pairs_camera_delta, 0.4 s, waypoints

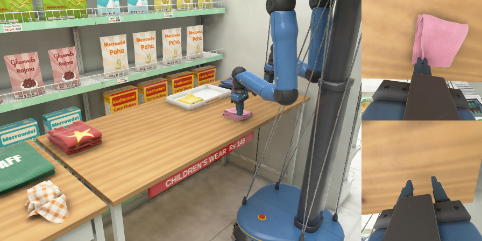R 563 -243 1926, -9 87 49, 71 -29 64, 50. L 321 -42 1629, 11 87 48, 70 -41 59, 3. Base. Camera 1454, -1 -92 -40

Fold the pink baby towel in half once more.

R: position x=+0 y=+0 z=+0 | L: position x=-3 y=+7 z=-2 rotation rx=+6.0 ry=+2.3 rz=-5.5 grip=-3 | base forward=+0 left=+0 turn_left=+0.0
